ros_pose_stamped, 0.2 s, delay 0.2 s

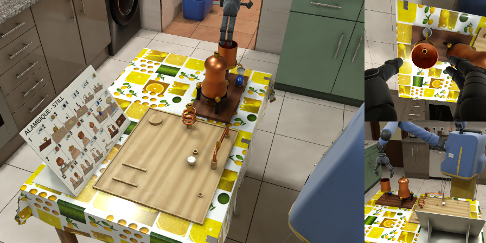R 828 -362 278, 0 0 -100, -49 87 0, 108, tips 0 -66 177, 15 64 178, -15 65 178. Base. Camera -27 792 1046, 52 -53 -67, -71 -71 0
pose: {position: {x: 0.8283, y: -0.3623, z: 0.2776}, orientation: {x: -0.251, y: 0.968, z: 0.002, w: 0.000}}
gripper: {position: 0.1084}
thumb: {thumb_x: 0.0000, thumb_y: -0.0663, thumb_z: 0.1766}
index: {index_x: 0.0152, index_y: 0.0644, index_z: 0.1780}
middle: {middle_x: -0.0152, middle_y: 0.0648, middle_z: 0.1782}
base: {forward: 0.0000, left: 0.0000, turn_left: 0.000}

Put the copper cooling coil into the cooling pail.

pose: {position: {x: 0.8268, y: -0.3585, z: 0.2861}, orientation: {x: -0.269, y: 0.963, z: 0.003, w: 0.000}}
gripper: {position: 0.0824}
thumb: {thumb_x: 0.0000, thumb_y: -0.0523, thumb_z: 0.1766}
index: {index_x: 0.0152, index_y: 0.0515, index_z: 0.1780}
middle: {middle_x: -0.0152, middle_y: 0.0520, middle_z: 0.1782}
